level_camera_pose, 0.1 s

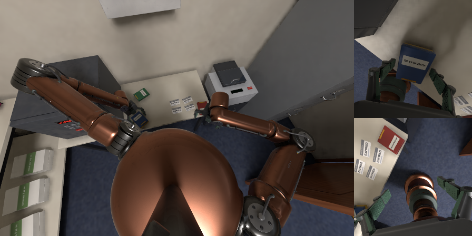R 189 730 256, 0 100 0, 86 0 -52, 138. L -315 915 349, 17 97 -17, 70 0 72, 108. Camera 954, 0 93 36, 100 0 0
R547683314500600500586500448138 L421729337517597483570500572108

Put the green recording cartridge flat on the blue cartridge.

L421729337517597483570500572112
